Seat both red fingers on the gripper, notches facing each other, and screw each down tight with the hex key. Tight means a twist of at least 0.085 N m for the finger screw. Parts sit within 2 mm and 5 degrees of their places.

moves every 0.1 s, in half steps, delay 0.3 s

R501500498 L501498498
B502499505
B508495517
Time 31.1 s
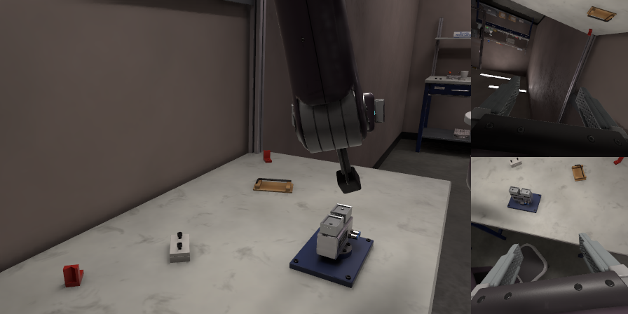C517 R627524414438576517517493598094e659417377 L542526399529513595404509528094e517451347

B515491532
R502500507 B522487546
L502502510 B527484558
B531483565
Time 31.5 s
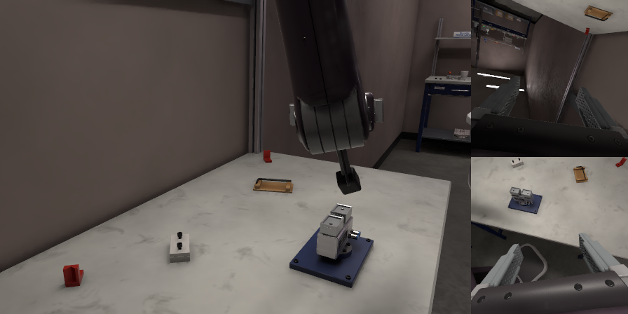C517 R624524415437576515514492599094e658417380 L540526398525513596403509524094e517451346

B533482568
B532482567
B529484561
B524487552
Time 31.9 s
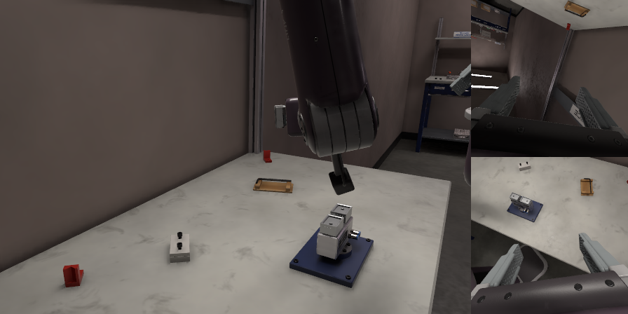C517 R611524430435576503496493600094e650417399 L530526398508513599401509506094e518451342

B518490539
B511493524
B505496511
B504495512
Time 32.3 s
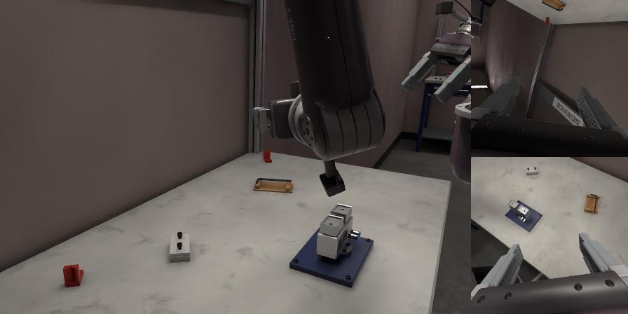C517 R594524442436576491478493597094e638417418 L521526396490513599401509489094e519451338

B507489525
B512483540
B517477553
B520473562
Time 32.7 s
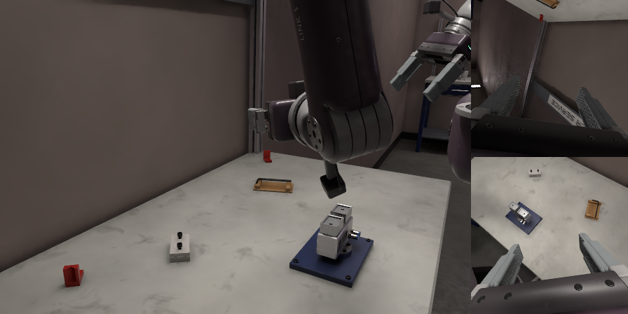C517 R590524443437576488473492596094e635417423 L519526393485513598402509484094e519451336

B521472567
B522472567
R499498496 B521473564
B518476557
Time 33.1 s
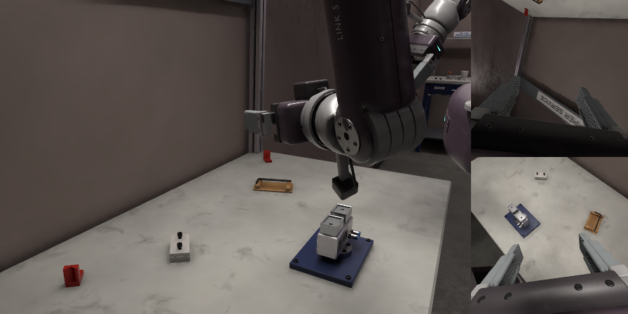C517 R580524450439576479460493591094e626417437 L517526391471513595405509470094e526451334

B514481546
B510487531
B505493515
hold
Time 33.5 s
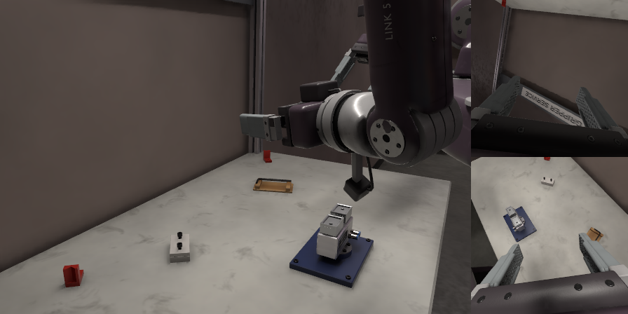C517 R565524456444576468443493582094e613417453 L514526386453513587413509452094e535451331

hold
hold
hold
hold
